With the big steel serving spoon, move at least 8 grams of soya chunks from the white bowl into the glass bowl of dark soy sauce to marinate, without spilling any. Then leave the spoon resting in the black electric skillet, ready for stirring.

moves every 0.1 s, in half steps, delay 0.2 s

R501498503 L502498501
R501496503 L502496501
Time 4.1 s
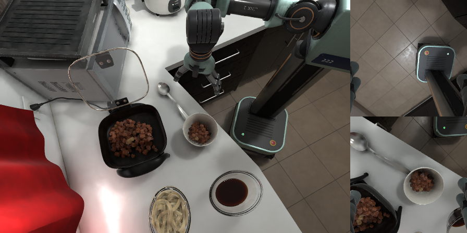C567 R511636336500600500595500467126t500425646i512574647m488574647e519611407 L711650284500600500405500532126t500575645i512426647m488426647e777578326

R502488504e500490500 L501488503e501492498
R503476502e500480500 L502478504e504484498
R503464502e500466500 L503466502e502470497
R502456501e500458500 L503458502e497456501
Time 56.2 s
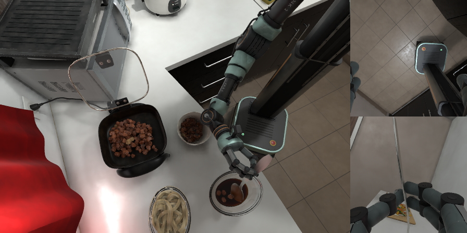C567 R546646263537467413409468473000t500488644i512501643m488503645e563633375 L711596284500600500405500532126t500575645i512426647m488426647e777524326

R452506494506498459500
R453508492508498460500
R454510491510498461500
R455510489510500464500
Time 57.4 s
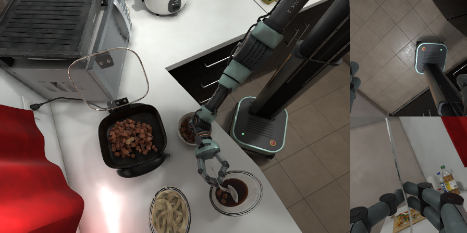C567 R523652258515463408410533472000t500488644i512501643m488504646e557625358 L711596284500600500405500532126t500575645i512426647m488426647e777524326

hold
hold
hold
R506488506499500502500
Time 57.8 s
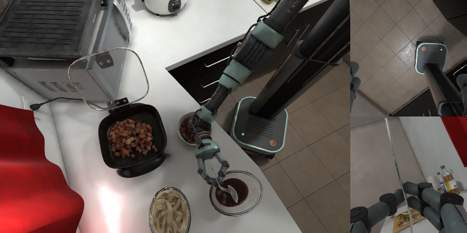C567 R523652258515463408410533472000t500488644i512501643m488504646e557625358 L711596284500600500405500532126t500575645i512426647m488426647e777524326

R510474506498502508500
R517456510497504512500
R525442513495504516500
R528434520493504519500
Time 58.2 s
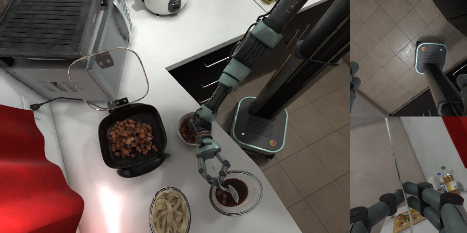C567 R524649258516463408409530472000t500488644i512501643m488504646e559629366 L711596284500600500405500532126t500575645i512426647m488426647e777524326

R521430534494504522500
R514430553496502526500
R500446580500500523500
R486460599501498522500
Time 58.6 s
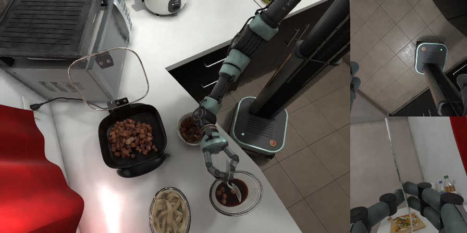C567 R529636263518463409405516474000t500488644i512501643m488504646e558631383 L711596284500600500405500532126t500575645i512426647m488426647e777524326

R478474611502496520500
R477480613502494520500
R478488611504494521500
R478492611504496521500
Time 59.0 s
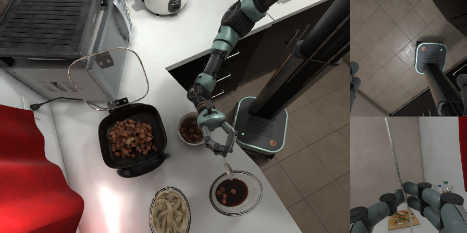C567 R526629283525468409404501473000t500488644i512501643m488504646e547621406 L711596284500600500405500532126t500575645i512426647m488426647e777524326

R478502611502496520500
R477508613502496520500
R479510607503496518500
R481512596502496515500
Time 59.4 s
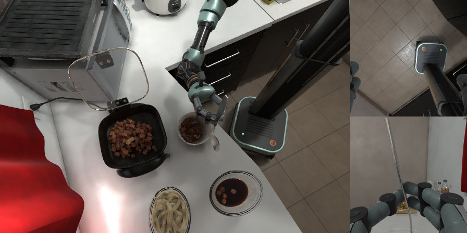C567 R522629306533475409406488470000t500488644i512501643m488504646e535601421 L711596284500600500405500532126t500575645i512426647m488426647e777524326

R486510569500498512500
R492506544499498509500
R497500520
Rm500488494
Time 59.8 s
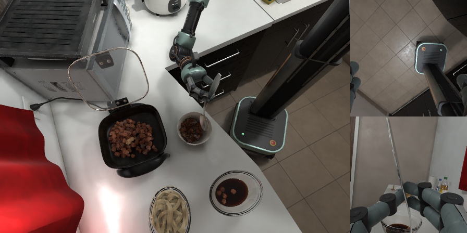C567 R518631323537481409408479467000t500488644i512501643m488504646e530588424 L711596285500600500405500532126t500575645i512426647m488426647e777524326

hold
hold
R504510505
R506528506501500498500
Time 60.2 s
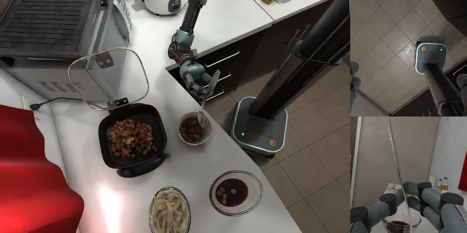C567 R518632324537481409408478467000t500488644i512501643m488504646e530588424 L711596284500600500405500532126t500575645i512426647m488426647e777524326

R507558507502500497500
R509582508503500499500
R507590507499500509500
R505582503495500520500
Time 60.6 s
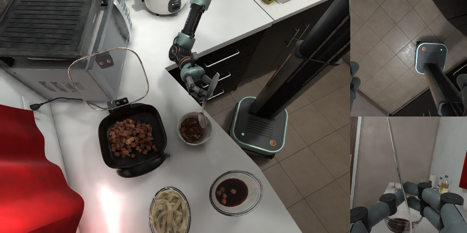C567 R519640325537481409408480467000t500488644i512501643m488504646e538603424 L711596284500600500405500532126t500575645i512426647m488426647e777524326

R503558502491500530500
R507538504487502537500
R517522510488502539500
R528520515489502540500
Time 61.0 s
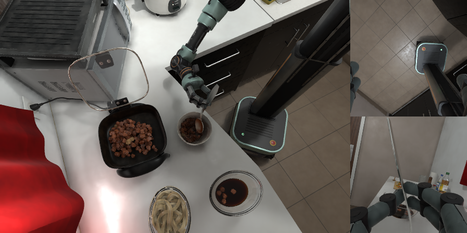C567 R520655326540482410412464468000t500488644i512501643m488504646e545616416 L711596284500600500405500532126t500575645i512426647m488426647e777524326

R534522517489504540500
R535524515490504539500
R536528510490504539500
R536532506489504540500
